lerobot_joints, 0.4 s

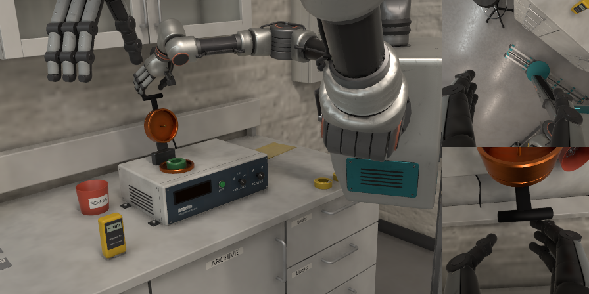R joints 102 37 -100 79 60 -76 -14, 819 -374 370, 58 -32 -75, 48 88 0, 63, tips 0 -41 145, 23 33 147, 0 39 146, -23 31 147. L joints 6 133 9 91 -46 103 -83, 382 453 568, 0 0 -100, 0 -100 0, 126, tips 0 76 145, 23 -74 147, 0 -74 147, -23 -74 147. Torso joints 831. Base. Camera -13 994 639, 38 -88 -29, -92 -38 -5
{"right_j1.pos": 101.6, "right_j2.pos": 36.6, "right_j3.pos": -100.4, "right_j4.pos": 79.1, "right_j5.pos": 59.9, "right_j6.pos": -75.9, "right_j7.pos": -14.0, "right_grip.pos": 50, "right_thumb_x.pos": 0.0, "right_thumb_y.pos": -40.9, "right_thumb_z.pos": 144.9, "right_index_x.pos": 23.0, "right_index_y.pos": 32.9, "right_index_z.pos": 146.7, "right_middle_x.pos": 0.0, "right_middle_y.pos": 39.4, "right_middle_z.pos": 146.5, "right_ring_x.pos": -23.0, "right_ring_y.pos": 30.6, "right_ring_z.pos": 146.9, "left_j1.pos": 6.5, "left_j2.pos": 132.8, "left_j3.pos": 8.9, "left_j4.pos": 90.5, "left_j5.pos": -46.1, "left_j6.pos": 102.6, "left_j7.pos": -83.4, "left_grip.pos": 100, "left_thumb_x.pos": 0.0, "left_thumb_y.pos": 75.8, "left_thumb_z.pos": 144.9, "left_index_x.pos": 23.0, "left_index_y.pos": -74.1, "left_index_z.pos": 146.5, "left_middle_x.pos": 0.0, "left_middle_y.pos": -74.1, "left_middle_z.pos": 146.5, "left_ring_x.pos": -23.0, "left_ring_y.pos": -74.1, "left_ring_z.pos": 146.5, "t1.pos": 831.5, "forward.pos": 0.0, "left.pos": 0.0, "turn_left.pos": 0.0}

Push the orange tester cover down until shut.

{"right_j1.pos": 101.7, "right_j2.pos": 37.5, "right_j3.pos": -100.4, "right_j4.pos": 82.2, "right_j5.pos": 59.0, "right_j6.pos": -77.3, "right_j7.pos": -11.9, "right_grip.pos": 50, "right_thumb_x.pos": 0.0, "right_thumb_y.pos": -41.3, "right_thumb_z.pos": 145.0, "right_index_x.pos": 23.0, "right_index_y.pos": 33.1, "right_index_z.pos": 146.7, "right_middle_x.pos": 0.0, "right_middle_y.pos": 38.8, "right_middle_z.pos": 146.5, "right_ring_x.pos": -23.0, "right_ring_y.pos": 29.9, "right_ring_z.pos": 146.8, "left_j1.pos": 6.6, "left_j2.pos": 132.8, "left_j3.pos": 8.9, "left_j4.pos": 90.6, "left_j5.pos": -46.1, "left_j6.pos": 102.6, "left_j7.pos": -83.4, "left_grip.pos": 100, "left_thumb_x.pos": 0.0, "left_thumb_y.pos": 75.8, "left_thumb_z.pos": 144.9, "left_index_x.pos": 23.0, "left_index_y.pos": -74.1, "left_index_z.pos": 146.5, "left_middle_x.pos": 0.0, "left_middle_y.pos": -74.1, "left_middle_z.pos": 146.5, "left_ring_x.pos": -23.0, "left_ring_y.pos": -74.1, "left_ring_z.pos": 146.5, "t1.pos": 831.5, "forward.pos": -0.1, "left.pos": 0.0, "turn_left.pos": 0.0}
